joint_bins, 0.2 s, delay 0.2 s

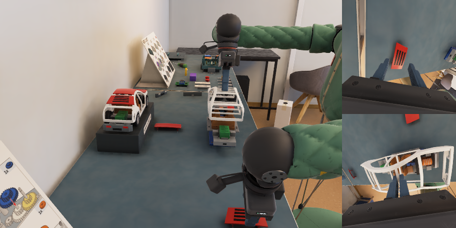R joints 89 2 -79 104 -89 85 -91, 545 325 1040, -5 26 -96, 21 -94 -27, 5. L joints 75 112 -86 103 120 -78 -2, 414 783 917, 10 -45 -89, 19 -87 46, 52. Torso joints 608. Camera 418 1312 1336, 29 -88 -38, -95 -32 1

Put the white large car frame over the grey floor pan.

128 128 127 128 127 128 128 0 128 128 128 128 128 128 128 120 128
